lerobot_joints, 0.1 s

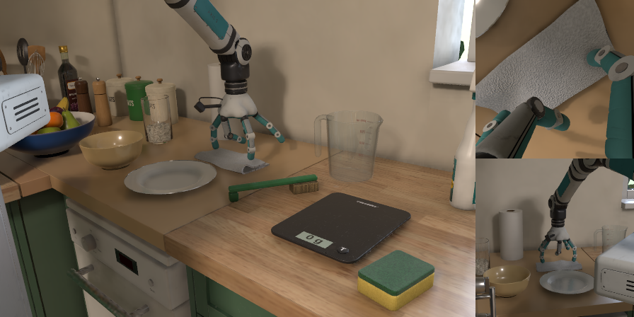R joints 36 69 59 0 52 12, 618 -398 35, -1 1 -100, 67 -75 -1, 151, tips 0 16 125, 70 -23 146, 69 94 130, -69 95 130, -70 -23 146. Torso joints 863. Camera -507 -408 390, 95 1 -32, -1 -100 -5
{"j1.pos": 35.6, "j2.pos": 69.3, "j3.pos": 59.0, "j4.pos": 0.2, "j5.pos": 52.1, "j6.pos": 12.5, "grip.pos": 95, "thumb_x.pos": 0.0, "thumb_y.pos": 16.5, "thumb_z.pos": 124.9, "index_x.pos": 69.5, "index_y.pos": -22.6, "index_z.pos": 146.3, "middle_x.pos": 68.5, "middle_y.pos": 94.0, "middle_z.pos": 129.9, "ring_x.pos": -68.7, "ring_y.pos": 94.7, "ring_z.pos": 129.7, "little_x.pos": -69.6, "little_y.pos": -22.8, "little_z.pos": 146.3, "t1.pos": 862.7}

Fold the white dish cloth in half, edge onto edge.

{"j1.pos": 35.2, "j2.pos": 65.5, "j3.pos": 65.3, "j4.pos": 0.2, "j5.pos": 49.7, "j6.pos": 12.8, "grip.pos": 95, "thumb_x.pos": 0.0, "thumb_y.pos": 16.0, "thumb_z.pos": 124.8, "index_x.pos": 69.9, "index_y.pos": -22.9, "index_z.pos": 146.2, "middle_x.pos": 68.7, "middle_y.pos": 94.7, "middle_z.pos": 128.8, "ring_x.pos": -68.8, "ring_y.pos": 94.6, "ring_z.pos": 129.7, "little_x.pos": -70.2, "little_y.pos": -22.8, "little_z.pos": 146.3, "t1.pos": 862.7}
